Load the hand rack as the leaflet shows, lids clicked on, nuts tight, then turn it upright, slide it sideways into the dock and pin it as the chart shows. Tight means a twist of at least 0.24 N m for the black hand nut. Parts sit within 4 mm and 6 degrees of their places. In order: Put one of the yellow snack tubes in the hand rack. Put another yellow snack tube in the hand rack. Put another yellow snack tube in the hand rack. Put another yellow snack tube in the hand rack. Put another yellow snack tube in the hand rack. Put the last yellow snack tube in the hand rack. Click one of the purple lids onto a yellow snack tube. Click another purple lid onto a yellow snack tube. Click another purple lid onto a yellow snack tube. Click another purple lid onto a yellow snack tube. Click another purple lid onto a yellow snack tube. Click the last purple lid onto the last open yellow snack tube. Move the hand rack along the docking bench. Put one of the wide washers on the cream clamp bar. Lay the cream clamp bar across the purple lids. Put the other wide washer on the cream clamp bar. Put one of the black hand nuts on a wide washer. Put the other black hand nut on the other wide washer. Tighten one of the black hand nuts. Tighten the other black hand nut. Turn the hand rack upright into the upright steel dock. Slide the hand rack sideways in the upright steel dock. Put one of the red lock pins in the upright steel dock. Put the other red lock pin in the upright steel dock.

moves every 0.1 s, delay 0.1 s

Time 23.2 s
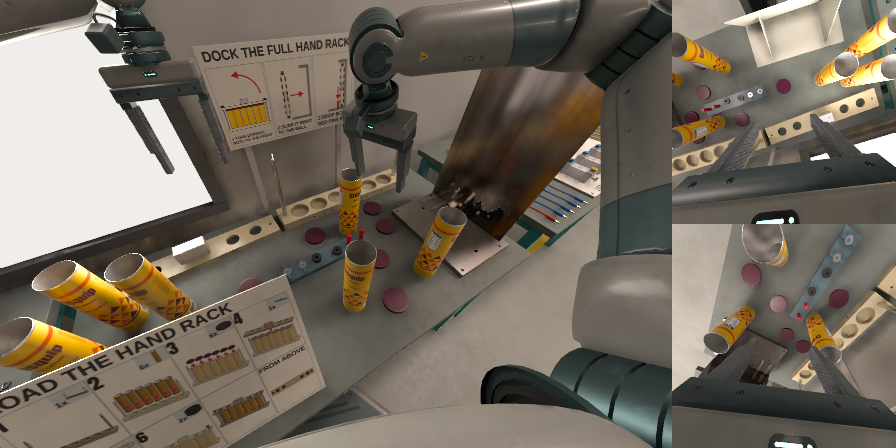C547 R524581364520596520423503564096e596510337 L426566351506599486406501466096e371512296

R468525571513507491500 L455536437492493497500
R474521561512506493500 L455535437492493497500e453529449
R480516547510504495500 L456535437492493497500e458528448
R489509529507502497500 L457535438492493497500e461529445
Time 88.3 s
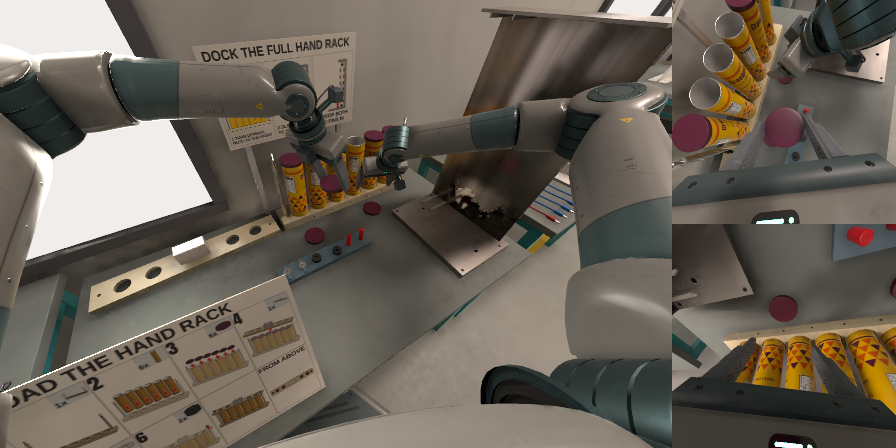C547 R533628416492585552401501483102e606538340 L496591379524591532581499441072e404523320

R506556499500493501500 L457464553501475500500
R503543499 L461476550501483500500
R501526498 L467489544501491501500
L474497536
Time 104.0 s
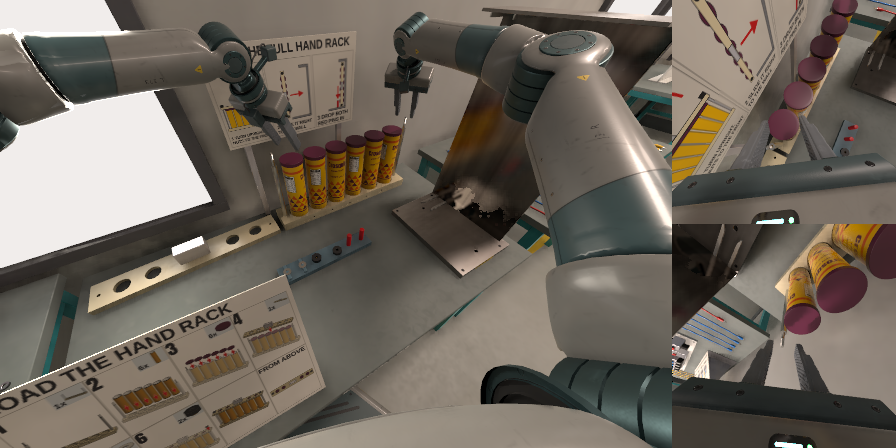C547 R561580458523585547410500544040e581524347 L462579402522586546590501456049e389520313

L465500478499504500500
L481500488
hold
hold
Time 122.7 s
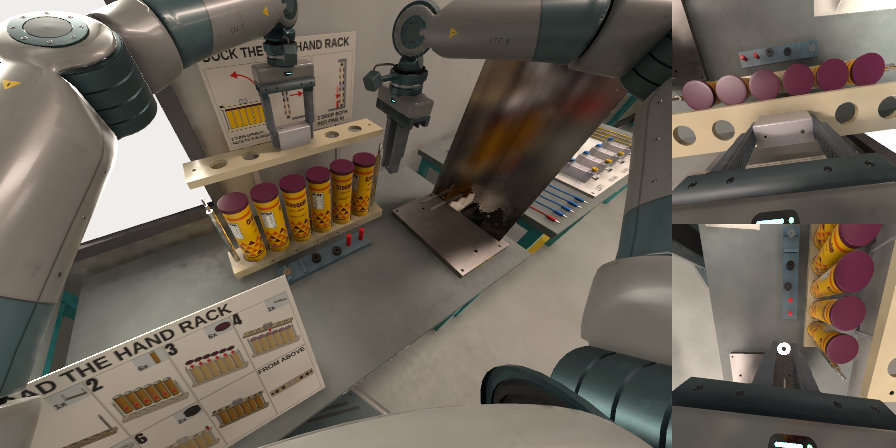C547 R533581374500600499463501593023e607512332 L470574397499600500413499450090e428518324

R499498498
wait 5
R499499498
hold
L501497493
L506498484
L511498473500501499500
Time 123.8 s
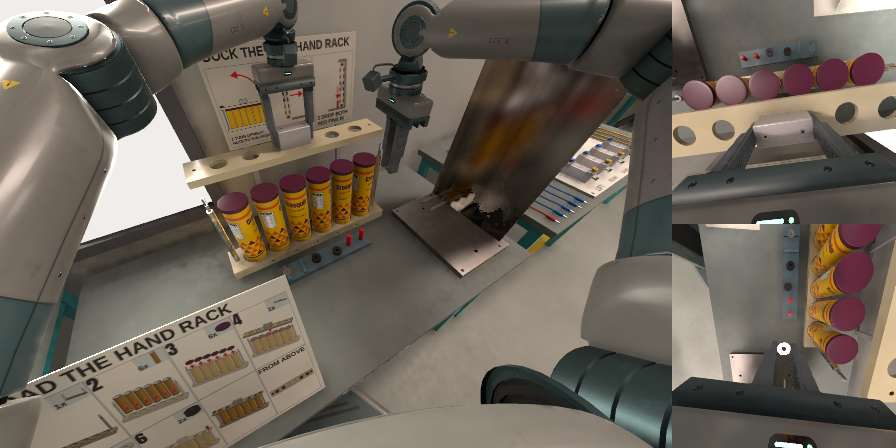C547 R533581374500600499463500593023e607512332 L470574397499600500413499450090e426518323

L515498465
L516498462500501499500
L515499464e485493494
L512503471e489496495
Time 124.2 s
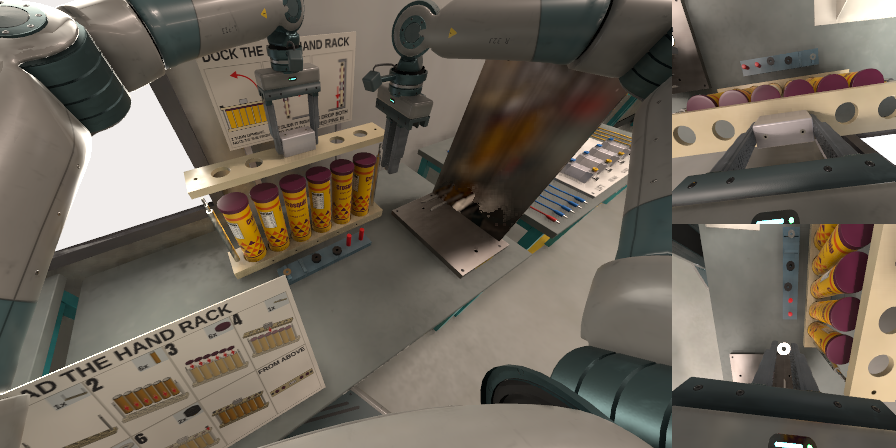C547 R533581374500600499463501593023e607512332 L475574388500600500413500451090e420516322

L508510481e495502499
L503516491e497510502
L500521496e497513503
L499523498e497516504
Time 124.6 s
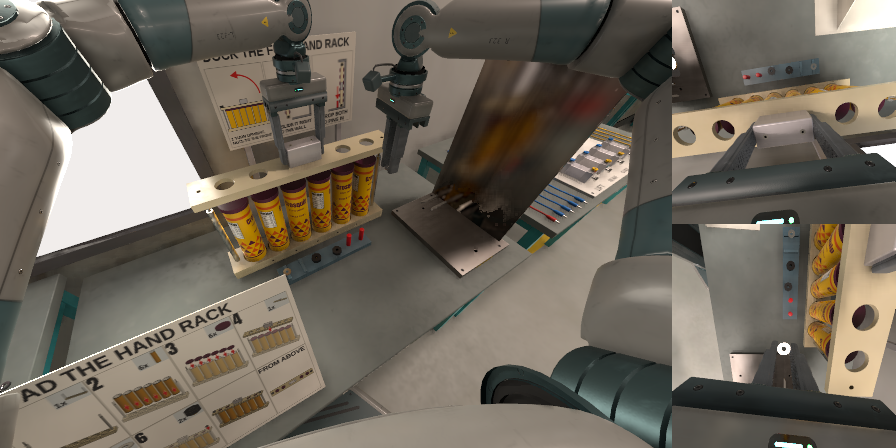C547 R533580374500600499463500593023e607512332 L478578381500600500413500451090e417515321

L499523498e501515505
L500518498e499513503
L499510498e500508502
L499503498e501504501
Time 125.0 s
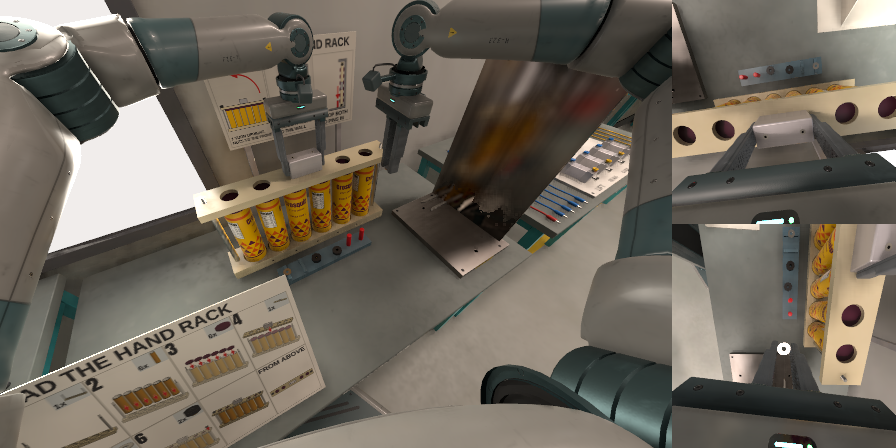C547 R533580374500600499463501593023e607512332 L478586381500600500413500451090e416519322

Le501502501
hold
hold
R501499509 L499500498501500499518
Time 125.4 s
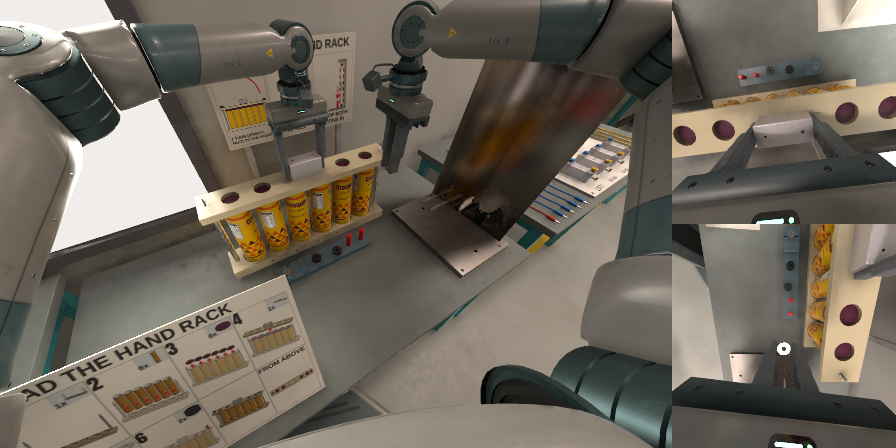C547 R533581374500600500463500593023e607512332 L478587381500600500413500451090e415520323

R503499521e491502506 L499498498
R505499538e485505510 L499488498
R507500551e479507514 L500475498500500500500
R509501561e473510518 L504460493
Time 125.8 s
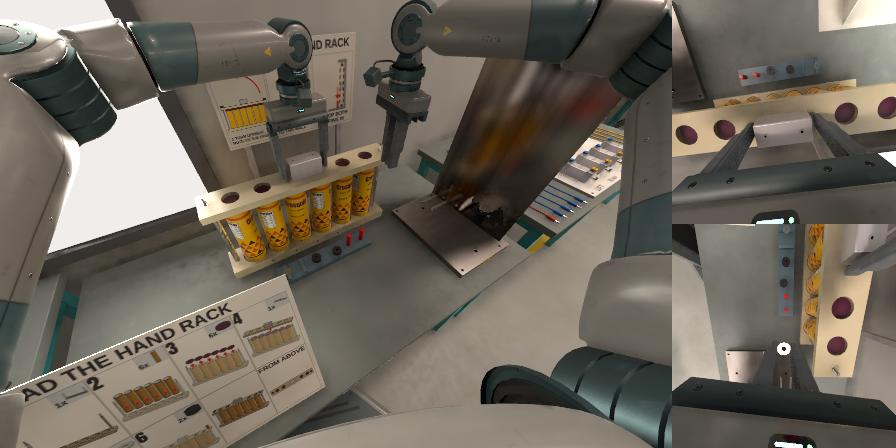C547 R534580384500600499463501593023e603513334 L478584381501600501413501451108e415518322

R510501565e468511520 L511455485
R511501565 L521469469
R510500560 L526493455
R508500550 L518523450
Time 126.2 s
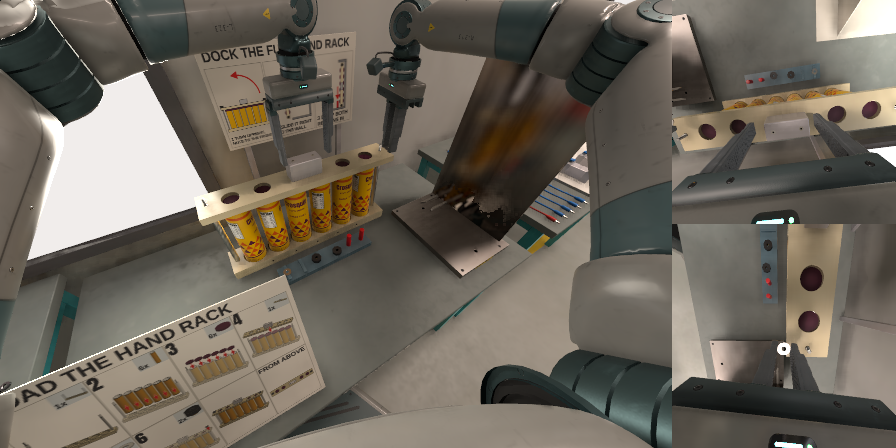C547 R538581403499600498463502593023e596515339 L482574376500600501413501451108e417512320

R505500538 L503545452
R503500523 L487559458e469523500
L478565463e465528499
L473566466e465530498
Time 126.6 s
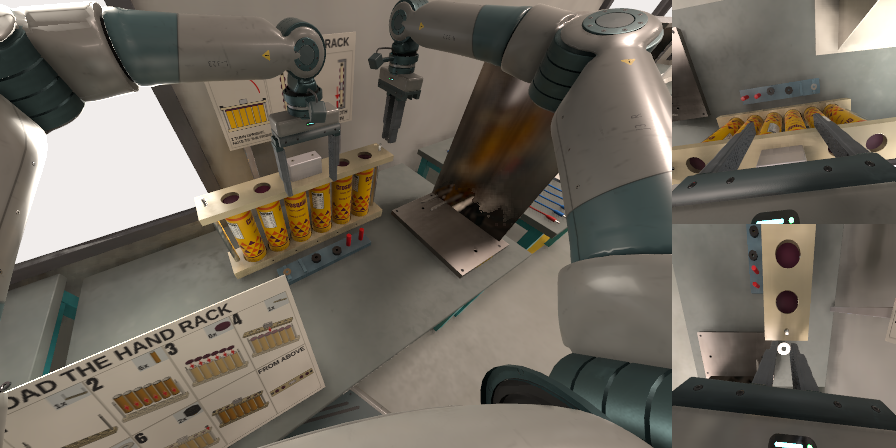C547 R540582415500600499463501593023e587519344 L483588361500600501413500451108e410514319

L472566468499500499460e466533498
L471566470499500499460
L470566471499500500460
L470566471499500500460
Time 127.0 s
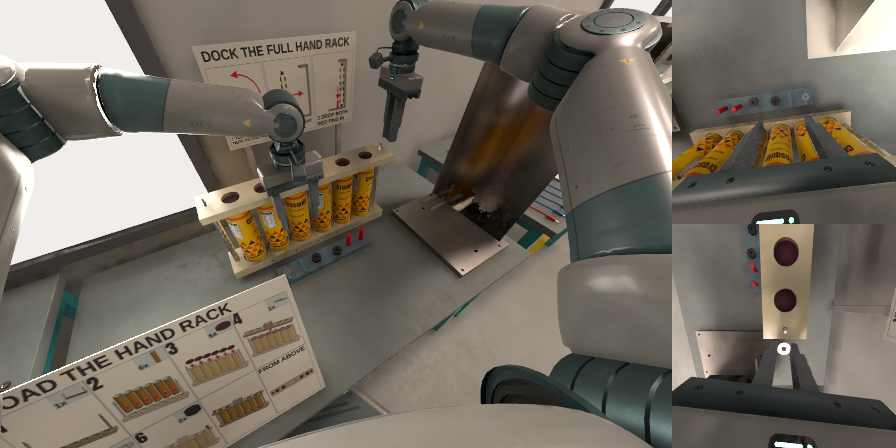C547 R540581416500600500463500593023e586519344 L474610352501600501413501451068e399523318

L471565471500500500464
L474564474
L478560478e482536496
L485552484e491531499
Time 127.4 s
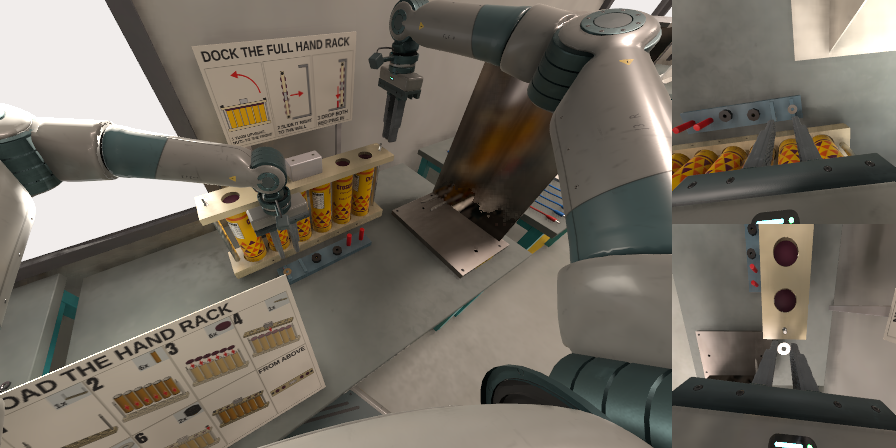C547 R540582416500600499463500593023e587519344 L465631343500600500413501451032e389536317

L491541490
L496525495
L498512498
hold
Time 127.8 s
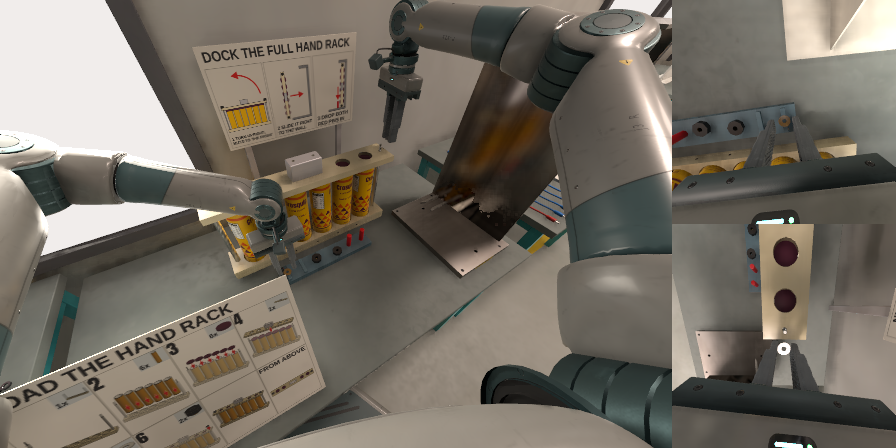C547 R540582416500600500463500593023e587519344 L462645340501600500413501451032e387545316

hold
hold
L500499499
hold
hold
L499499499
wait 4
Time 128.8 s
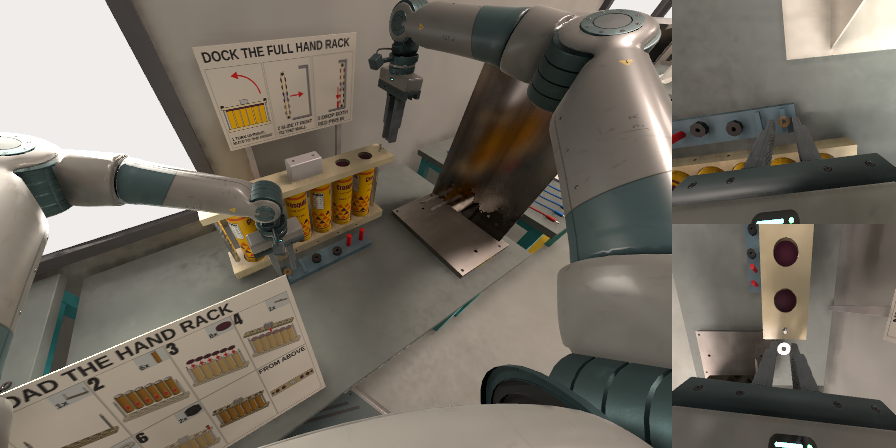C547 R540582416500600500463500593023e587519344 L462645340500600500413500451032e386546316

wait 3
R493499495 L500508500
R486500492 L500516500499501500500
R481501490 L500516500
R482502490 L499510499499500500480
R487505492 L499503499500500500500
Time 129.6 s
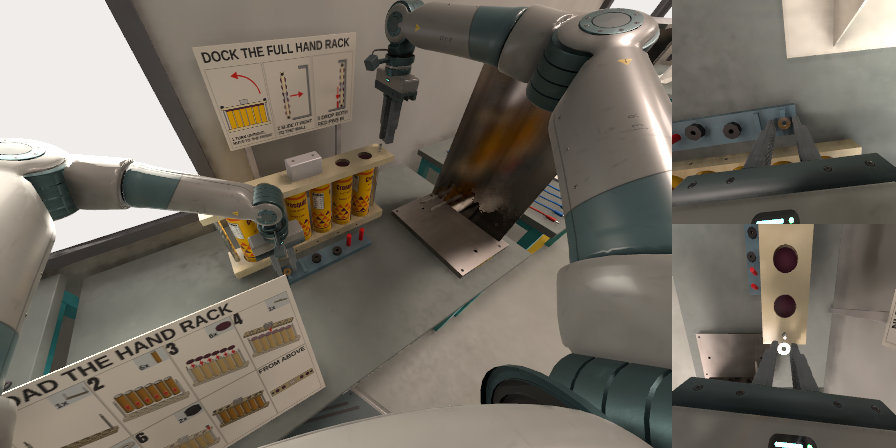C547 R537582414500600500463500593023e586519344 L462649340500600499413500451032e387548317

R493508494
R497511497
R499512498 L500500499
R499513499
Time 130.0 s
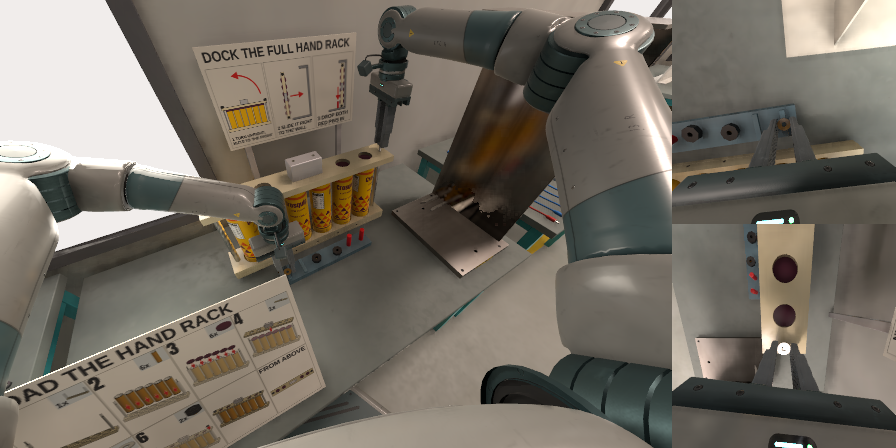C547 R534585413500600500463500593023e585519345 L462650340500600499413500451023e387549317

R500511499
R500507499
R500503498
hold
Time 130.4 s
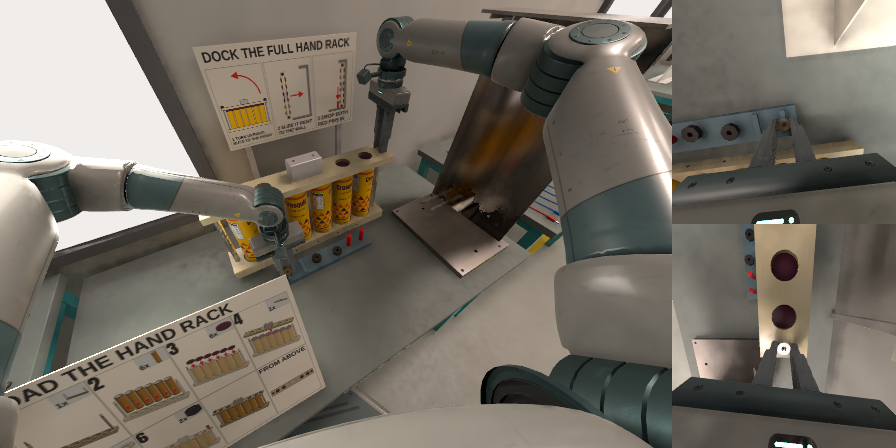C547 R534589413500600499463501593023e586521345 L462650340500600499413500451023e387549317

hold
hold
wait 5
R500499499500500500514 L500487499
R500497499500500500510 L499473498500498500500
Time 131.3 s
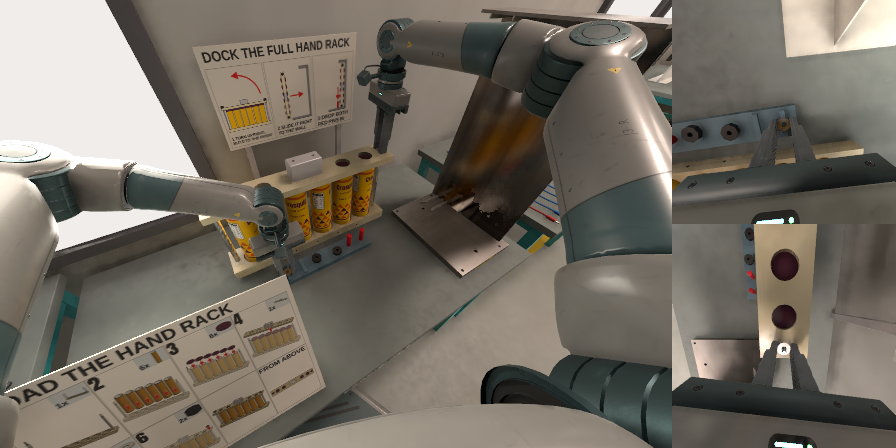C547 R534589413500600500463500593023e586522345 L462650340500600499413500451023e387549317

R500485498 L497454494501491500500
R498472494501499500500 L493441489500482500500e489461489
R494467475501493500500e506481491 L490432484500473500500
R489471453500485500500e518479486 L487427481499467500500
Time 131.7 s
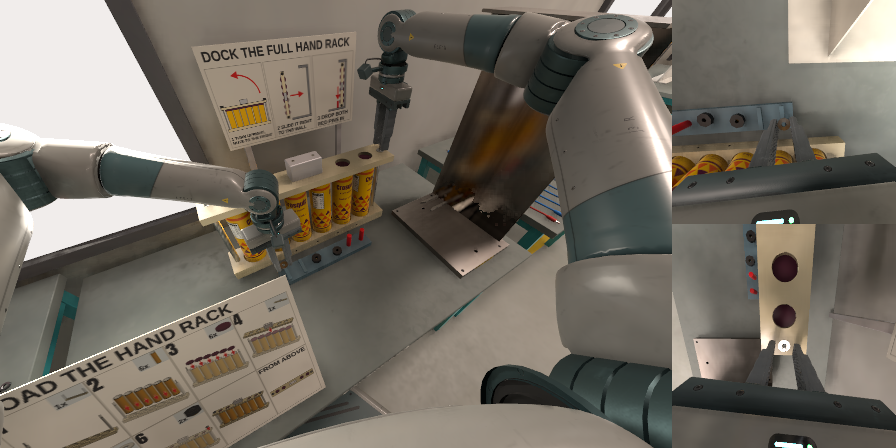C547 R534584412500600500463500593033e586520344 L461635338500600500419500441023e385541315

R485482432500477500500 L486425479499464500500
R482491422500473500500 L485425479499463501500
R480501418499471500500 L481426482499461501500
R478509419499469500510e519498491 L475428486499458501500e480455466
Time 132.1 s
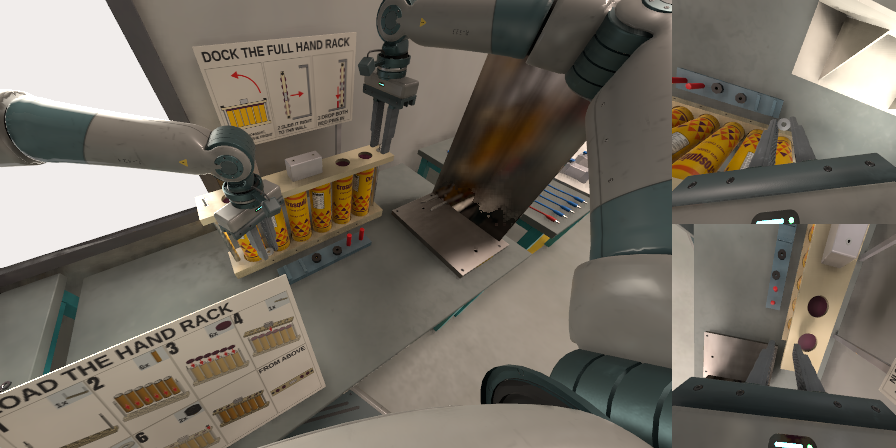C547 R529578392500600501441499581033e595513339 L456611333500600500448500414023e379525308

R475523425499467500500e509505498 L465432494499454500500e476459461
R471536432499464500500e500512505 L456438503500451500500e474466458
R469552446498463500500e490522513 L446450513500450500500e473477460
R468564459498463500500 L440463523500452500500e475487465
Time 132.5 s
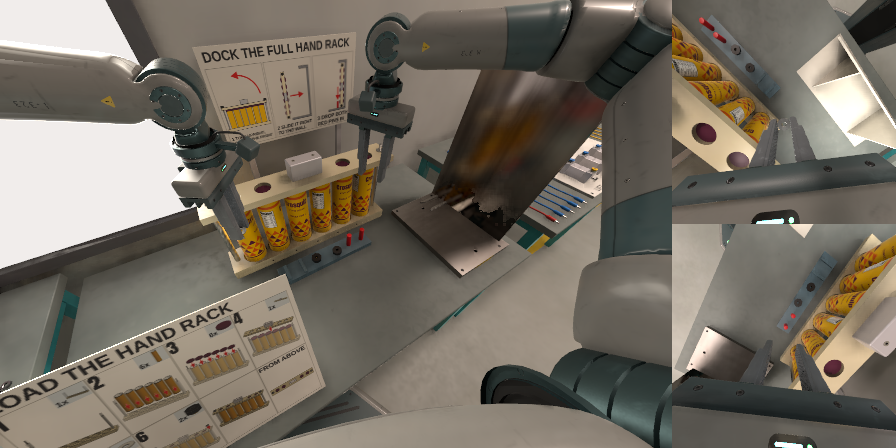C547 R520586369500600501416499554043e600513337 L445589332500600500498500400023e371511296

R468573475498465500500 L437477530499455501500
R469577485499468500500 L438487533500460501500
R470578492500470500500 L447494529500468501500
R471578494500471501500e467547521 L459497523501477501500
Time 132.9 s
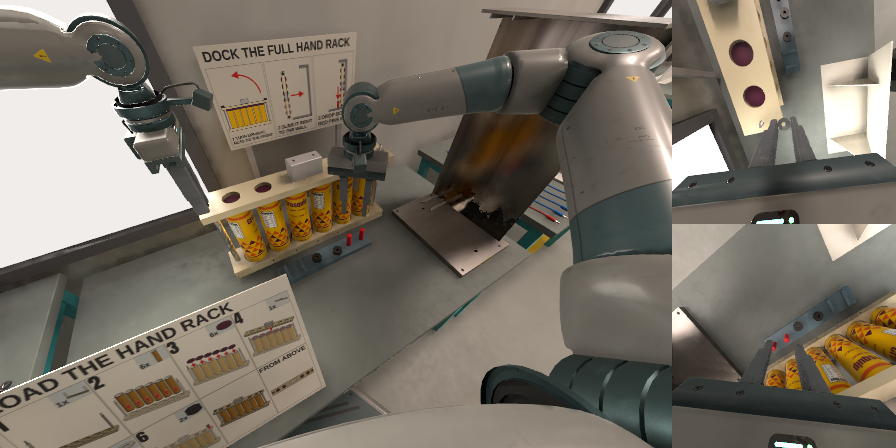C547 R510610361501600500402501518043e593524344 L425582341501600499547498411023e363508285

R474575495500473501500e469544517 L475498514501486501500
R478571496500476501500
R485561498500484501500
R491548499501491501500
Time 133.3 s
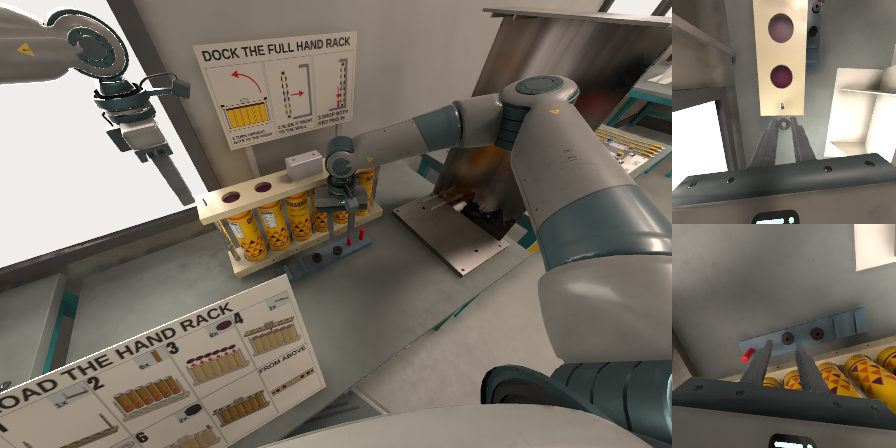C547 R501636359501600499401501485043e581541351 L417581346501600500561499420023e360509282

R497529499
R499514499
hold
hold
